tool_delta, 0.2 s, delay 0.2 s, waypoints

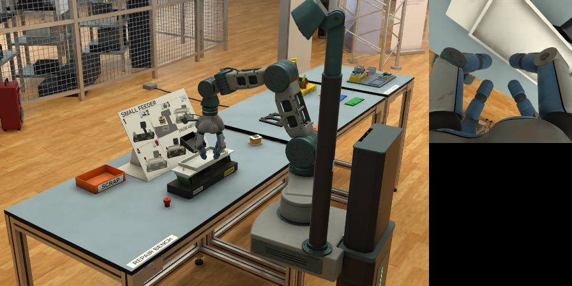R -15 844 1942, 0 100 0, 68 0 74, 42, tips 0 -31 158, 31 0 158, 0 31 158, -30 0 158. Base. Camera 995, 0 38 92, 100 0 0

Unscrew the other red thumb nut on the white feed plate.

R531593500500500580500i500500500m500500500r500500500 B500500500
